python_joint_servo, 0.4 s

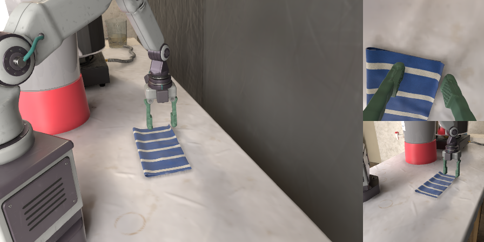R joints 4 68 78 1 33 -42, 491 -34 31, 0 1 -100, 61 -79 0, 56. Camera -283 -474 502, 80 38 -47, 43 -90 -1
arm.servo_j([0.073, 1.195, 1.363, 0.011, 0.580, -0.736])
arm.gripper.move(0.056)

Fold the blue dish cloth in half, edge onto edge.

arm.servo_j([0.123, 1.002, 1.452, 0.007, 0.687, -0.783])
